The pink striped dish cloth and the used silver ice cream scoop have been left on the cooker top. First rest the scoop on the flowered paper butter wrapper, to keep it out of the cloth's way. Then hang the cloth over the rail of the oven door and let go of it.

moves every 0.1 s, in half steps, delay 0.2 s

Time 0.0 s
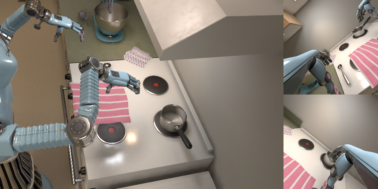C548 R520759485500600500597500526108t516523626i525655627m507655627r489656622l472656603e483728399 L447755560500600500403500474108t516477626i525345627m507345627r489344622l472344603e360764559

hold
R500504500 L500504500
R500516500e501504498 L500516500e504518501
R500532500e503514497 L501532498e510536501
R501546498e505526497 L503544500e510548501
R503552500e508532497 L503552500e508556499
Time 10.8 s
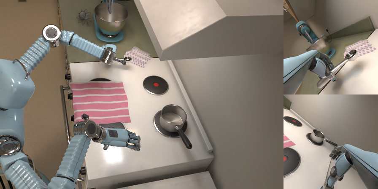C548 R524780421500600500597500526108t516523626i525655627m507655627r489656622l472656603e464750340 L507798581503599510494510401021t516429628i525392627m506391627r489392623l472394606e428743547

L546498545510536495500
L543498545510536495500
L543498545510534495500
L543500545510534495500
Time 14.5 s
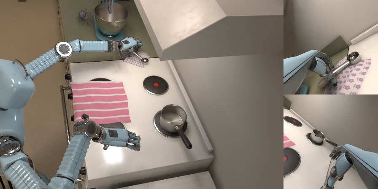C548 R524780421500600500597500526108t516523626i525655627m507655627r489656622l472656603e464750340 L541810615519596519432527432046t516443627i525380628m506381627r489381623l472378606e439767547

L497440461499512502500t499502500e471448512
L494458431499524504500
L489478409499532507500
L490494396499534507500
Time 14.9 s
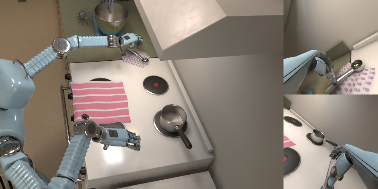C548 R524780421500600500597500526108t516523626i525655627m507655627r489656622l472656603e464750340 L540799612519596518430527434045t516441627i525380628m506381627r489380622l472378606e436759548

L491500392498536509500
L492500390498536509500e464474508
L490500389498536509500
L489500390496536510500
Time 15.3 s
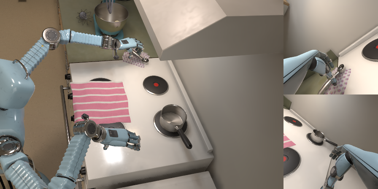C548 R524780421500600500597500526108t516523626i525655627m507655627r489656622l472656603e464750340 L538796591518597514415523453044t516441627i525380628m506381627r489380622l472378606e424752553

L491500392496538510500
L492500390498538509500
L492500390498536509500
L492500390498536509500e498490496
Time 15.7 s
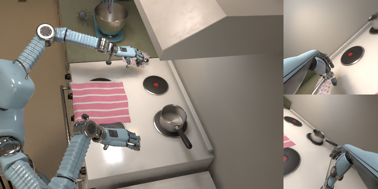C548 R524780421500600500597500526108t516523626i525655627m507655627r489656622l472656603e464750340 L537796567515598509404517478044t516441627i525380628m506381627r489380622l472378606e419748554

L492502390498536509500
L492500390498536509500
L492502390498536509500
L492502390498536509500
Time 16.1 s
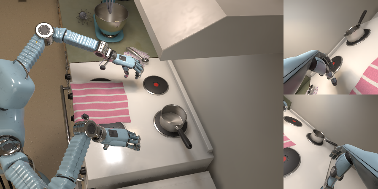C548 R524780421500600500597500526108t516523626i525655627m507655627r489656622l472656603e464750340 L535796543511599505401511504044t516441627i525380628m506381627r489380622l472378606e418747553

L491504392498536509500e526500488
L492508393498532509500e532500485
L492514396498530506500e534506485
L491522400498526506500e536506483
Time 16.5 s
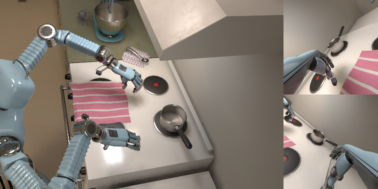C548 R524780421500600500597500526108t516523626i525655627m507655627r489656622l472656603e464750340 L533797520506600503405505530044t516441627i525380628m506381627r489380622l472378606e423747551

L492526406498524506500e538506480
L494522413499520504500
L495520432499516504500
L495512454499510502500
